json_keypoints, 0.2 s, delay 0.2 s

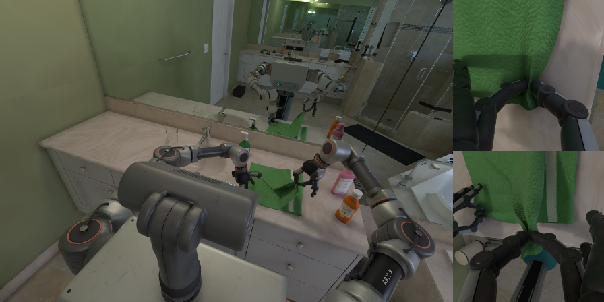R 681 -220 177, 12 33 -94, 2 -95 -33, 0, tips 0 -9 145, 23 78 145, 0 8 147, -23 78 145. L 672 10 20, 1 -26 -97, -100 0 0, 0, tips 0 10 146, 23 -84 143, 0 -8 147, -23 -81 143. Base. Camera -83 -101 795, 78 24 -57, 34 -94 7
{"right": {"points": [667.0, -258.6, 289.6, 680.9, -210.1, 180.2, 681.2, -229.0, 173.7], "thumb": [0.0, -8.7, 145.4], "index": [23.0, 78.0, 145.2], "middle": [0.0, 7.7, 147.1], "ring": [-23.0, 77.8, 144.9]}, "left": {"points": [671.3, 40.5, 136.3, 661.7, 9.6, 20.3, 682.2, 9.7, 20.4], "thumb": [0.0, 10.2, 145.7], "index": [23.0, -83.7, 143.3], "middle": [0.0, -8.0, 146.9], "ring": [-23.0, -81.3, 143.1]}, "base": [0.0, 0.0, 0.000]}

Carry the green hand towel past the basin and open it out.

{"right": {"points": [667.3, -258.3, 289.3, 681.1, -209.8, 180.0, 681.5, -228.7, 173.5], "thumb": [0.0, 21.4, 126.1], "index": [23.0, 77.9, 145.3], "middle": [0.0, -35.1, 114.1], "ring": [-23.0, 77.5, 145.1]}, "left": {"points": [672.1, 40.5, 134.7, 662.0, 9.5, 18.8, 682.0, 9.5, 18.8], "thumb": [0.0, -20.5, 126.8], "index": [23.0, -88.6, 139.6], "middle": [0.0, 36.1, 114.3], "ring": [-23.0, -78.2, 144.9]}, "base": [0.0, -0.1, 0.000]}
